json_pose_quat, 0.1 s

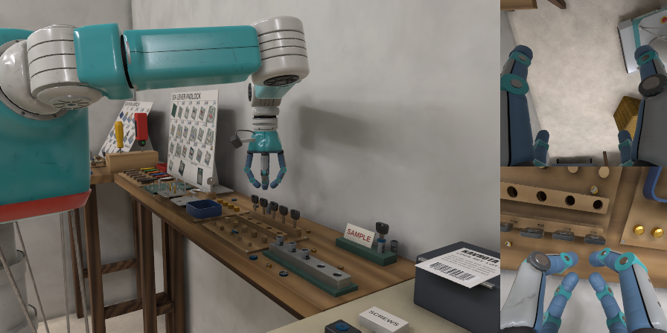R 510 -274 84, -1 -2 -100, 82 58 -1, 22, tips 0 -17 123, 17 0 123, 0 18 123, -17 0 123. L 269 502 238, 0 0 -100, 42 -91 0, 126, tips 0 73 123, 73 0 123, 0 -73 123, -73 0 123. Base. Camera -240 -864 294, 75 64 -18, 65 -76 0
{"right": {"position": [0.510, -0.274, 0.084], "rotation": [0.001, 0.461, 0.887, -0.009], "gripper": 0.022, "thumb": [0.000, -0.017, 0.123], "index": [0.017, 0.000, 0.123], "middle": [0.000, 0.018, 0.123], "ring": [-0.017, 0.000, 0.123]}, "left": {"position": [0.269, 0.502, 0.238], "rotation": [0.002, -0.976, -0.217, 0.000], "gripper": 0.126, "thumb": [0.000, 0.073, 0.123], "index": [0.073, 0.000, 0.123], "middle": [0.000, -0.073, 0.123], "ring": [-0.073, 0.000, 0.123]}, "base": [0.000, 0.000, 0.000]}

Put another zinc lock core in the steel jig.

{"right": {"position": [0.539, -0.259, 0.064], "rotation": [0.002, 0.457, 0.890, -0.005], "middle": [0.000, 0.017, 0.123]}, "left": {"rotation": [0.002, -0.976, -0.217, 0.001], "index": [0.072, 0.000, 0.123]}}
